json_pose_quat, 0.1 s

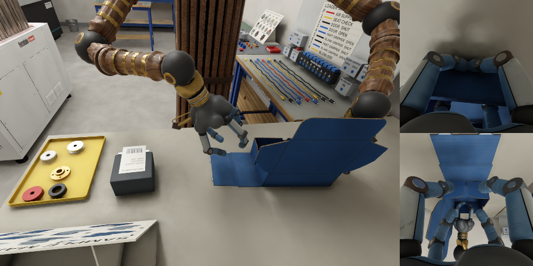R 634 -15 136, 5 57 -82, -67 62 40, 70, tips 0 -45 179, 45 0 179, 0 45 179, -45 0 179. L 666 341 14, -7 0 -100, 71 71 -4, 10, tips 0 17 171, 12 6 168, -2 -13 169, -13 -3 169. Base. Camera 1075 -183 549, -76 12 -64, 11 99 6
{"right": {"position": [0.634, -0.015, 0.136], "rotation": [0.128, -0.337, 0.892, 0.272], "gripper": 0.070, "thumb": [0.000, -0.045, 0.179], "index": [0.045, 0.000, 0.179], "middle": [0.000, 0.045, 0.179], "ring": [-0.045, 0.000, 0.179]}, "left": {"position": [0.666, 0.341, 0.014], "rotation": [0.031, -0.383, -0.923, 0.011], "gripper": 0.010, "thumb": [0.000, 0.017, 0.171], "index": [0.012, 0.006, 0.168], "middle": [-0.002, -0.013, 0.169], "ring": [-0.013, -0.003, 0.169]}, "base": [0.000, 0.000, 0.000]}

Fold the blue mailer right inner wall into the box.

{"right": {"position": [0.632, -0.046, 0.126], "rotation": [0.144, -0.332, 0.877, 0.316], "gripper": 0.074, "thumb": [0.000, -0.046, 0.179], "index": [0.047, 0.000, 0.179], "middle": [0.000, 0.047, 0.179], "ring": [-0.047, 0.000, 0.179]}, "left": {"position": [0.664, 0.341, 0.006], "rotation": [0.033, -0.384, -0.923, 0.012], "gripper": 0.000, "thumb": [0.000, 0.012, 0.168], "index": [0.004, 0.000, 0.164], "middle": [-0.001, -0.003, 0.163], "ring": [-0.003, 0.000, 0.163]}}
